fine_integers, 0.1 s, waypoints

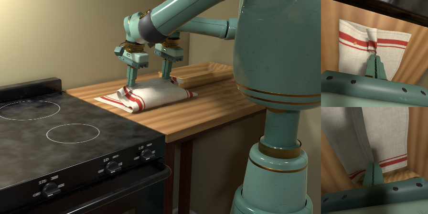R 508 -85 79, 14 -2 -99, 98 -16 14, 2. L 538 80 77, 14 -2 -99, 98 -17 14, 2. Base. Camera -438 1175 472, 58 -75 -31, -79 -62 2
50768,-8484,7864,23099,19572,1404,192,53771,8000,7722,23186,19521,1415,203,0,0,0

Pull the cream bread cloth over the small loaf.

50783,-8442,7840,23165,19621,1287,9,53775,8025,7723,23182,19519,1420,0,-17,12,0
